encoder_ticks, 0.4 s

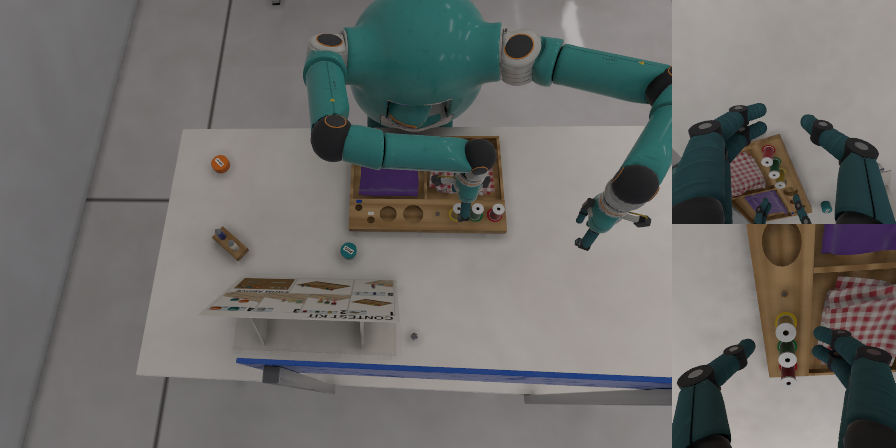R joints 139 28 -89 94 -68 79 93, 404 105 113, 0 0 -100, -100 1 0, 64, tips 0 -41 145, 12 40 147, -12 40 147. L joints 109 92 -63 99 -76 100 14, 499 364 172, 2 0 -100, 93 -37 2, 37, tips 0 27 145, 12 -27 146, -12 -27 146. Torso joints 369. Base. Camera 884 -85 1216, -35 -10 -93, -5 99 -9
3634,2367,1040,3120,1272,2941,3105,64,0,-41,145,12,40,147,-12,40,147,3287,3095,1334,3179,1182,3187,2204,37,0,27,145,12,-27,146,-12,-27,146,369,0,0,2048

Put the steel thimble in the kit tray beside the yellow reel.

3643,2440,1050,3171,1288,2960,3106,64,0,-41,145,12,41,147,-12,40,147,3307,3016,1356,3175,1163,3185,2109,38,0,28,146,12,-27,147,-12,-27,147,369,0,0,2048
